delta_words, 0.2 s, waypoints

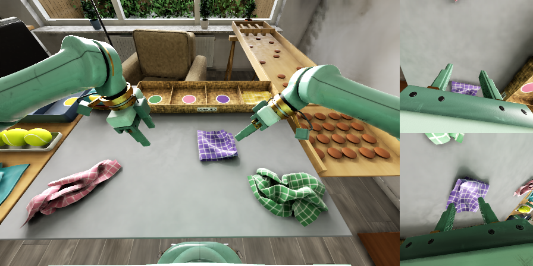R 143 345 266, -53 85 -3, -66 -43 -62, 50. L -158 318 251, 18 98 0, 0 0 100, 59. Base. Head 0 52. Camera 1206, 0 78 62, 100 0 0

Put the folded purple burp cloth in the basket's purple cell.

R left 3 near 4 tipaway 3 ccw 7 tipright 3 L right 26 down 4 near 4 tipaway 0 B500500500 E500500
